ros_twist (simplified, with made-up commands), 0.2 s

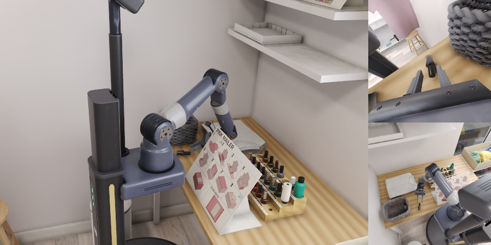R 360 223 52, -71 46 -53, 55 84 0, 36. Base. Camera -482 -1271 1034, 42 80 -44, 89 -45 4

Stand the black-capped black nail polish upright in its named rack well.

twist: {linear: {x: -0.009, y: 0.005, z: -0.019}, angular: {x: 0.00, y: 0.00, z: -0.02}}
gripper: {position: 0.038}
cmd_vel: {linear: {x: 0.000, y: 0.000}, angular: {z: 0.00}}
